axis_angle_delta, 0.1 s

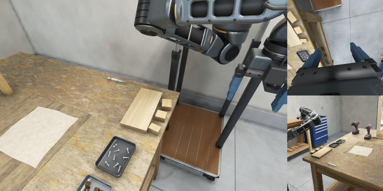R 692 82 270, 0 0 -100, 0 100 0, 94. Camera 1078 -53 538, -69 -31 -65, -41 91 -1

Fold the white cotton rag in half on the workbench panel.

position: 0.0 0.0 0.0; gripper: 5.4
